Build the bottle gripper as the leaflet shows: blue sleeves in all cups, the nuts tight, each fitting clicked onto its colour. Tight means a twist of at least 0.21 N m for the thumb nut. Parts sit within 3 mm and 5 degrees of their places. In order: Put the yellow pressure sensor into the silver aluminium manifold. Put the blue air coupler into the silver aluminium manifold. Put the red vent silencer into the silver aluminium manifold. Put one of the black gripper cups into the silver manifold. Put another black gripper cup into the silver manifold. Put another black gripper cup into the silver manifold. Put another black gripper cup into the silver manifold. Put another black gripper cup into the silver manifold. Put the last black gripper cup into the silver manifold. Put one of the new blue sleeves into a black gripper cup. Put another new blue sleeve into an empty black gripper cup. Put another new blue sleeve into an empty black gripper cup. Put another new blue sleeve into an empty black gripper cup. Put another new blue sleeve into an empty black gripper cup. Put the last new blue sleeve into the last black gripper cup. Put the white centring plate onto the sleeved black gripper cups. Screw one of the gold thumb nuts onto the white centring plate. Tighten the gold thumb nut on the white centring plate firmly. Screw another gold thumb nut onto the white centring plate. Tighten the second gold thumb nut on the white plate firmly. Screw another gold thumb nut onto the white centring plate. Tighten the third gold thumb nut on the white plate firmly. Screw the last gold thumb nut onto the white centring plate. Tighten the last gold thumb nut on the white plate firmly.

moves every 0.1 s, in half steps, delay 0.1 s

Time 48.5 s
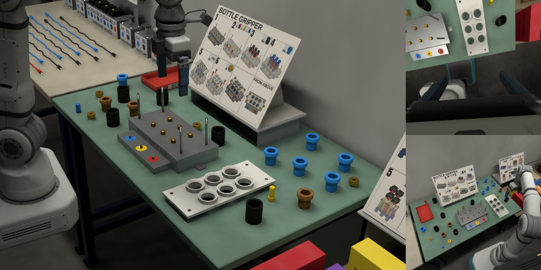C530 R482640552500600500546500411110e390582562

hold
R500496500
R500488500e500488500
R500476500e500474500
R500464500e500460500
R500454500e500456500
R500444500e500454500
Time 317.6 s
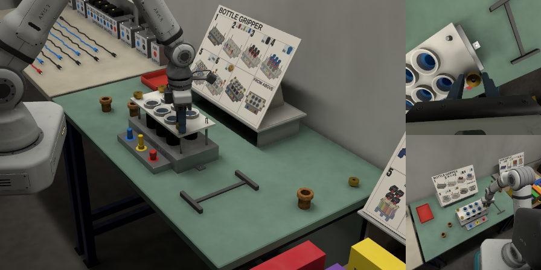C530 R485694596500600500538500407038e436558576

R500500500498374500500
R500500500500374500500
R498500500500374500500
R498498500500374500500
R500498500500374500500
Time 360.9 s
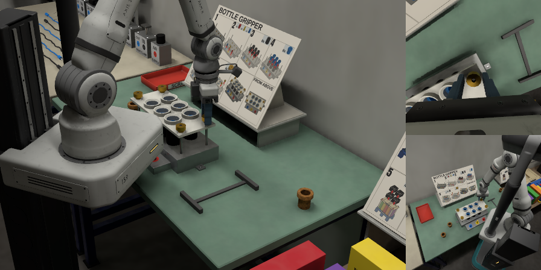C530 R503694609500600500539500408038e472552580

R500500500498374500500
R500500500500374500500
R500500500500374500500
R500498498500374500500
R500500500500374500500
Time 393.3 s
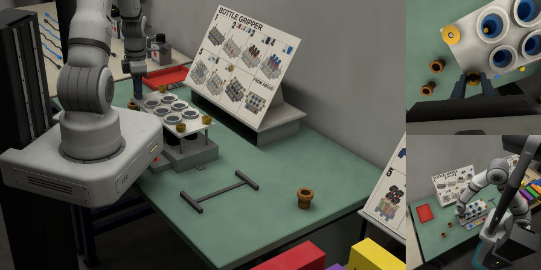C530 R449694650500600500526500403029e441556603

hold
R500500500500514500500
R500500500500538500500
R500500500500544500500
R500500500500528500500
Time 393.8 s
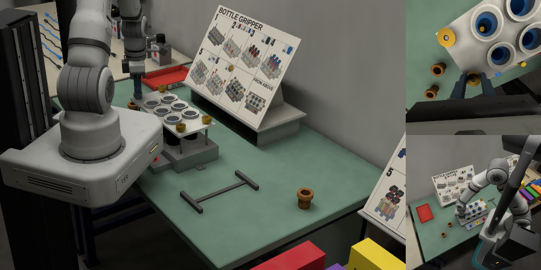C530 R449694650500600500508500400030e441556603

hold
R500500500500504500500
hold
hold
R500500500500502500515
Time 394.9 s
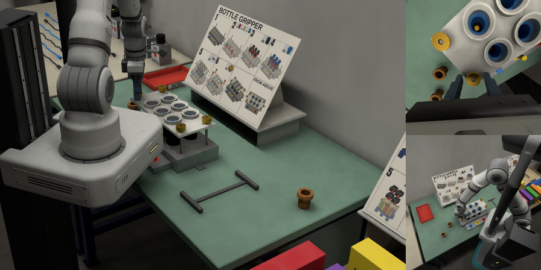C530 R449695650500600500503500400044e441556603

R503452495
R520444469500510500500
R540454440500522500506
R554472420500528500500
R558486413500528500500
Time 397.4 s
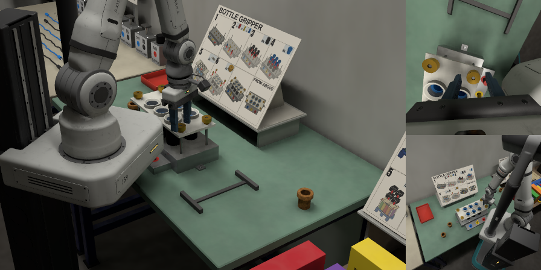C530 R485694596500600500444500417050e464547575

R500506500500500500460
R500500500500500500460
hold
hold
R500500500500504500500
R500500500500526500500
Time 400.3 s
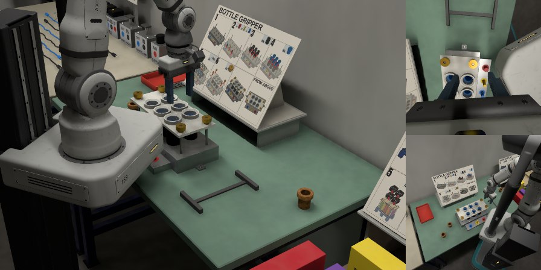C530 R485670596500600500426500432060e444537555

hold
R500500500
hold
hold
hold
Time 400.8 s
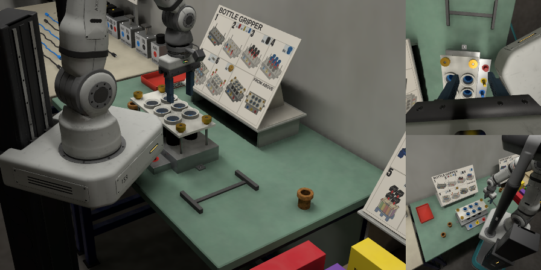C530 R485670596500600500426500432060e444538556

hold
hold
hold
hold
hold
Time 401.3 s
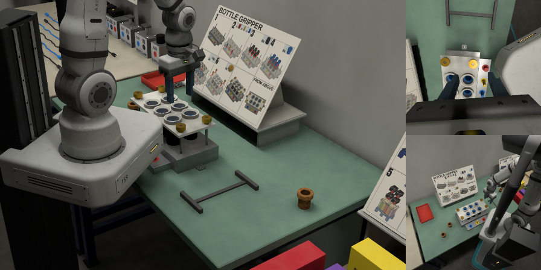C530 R485670596500600500426500432060e444538556

done
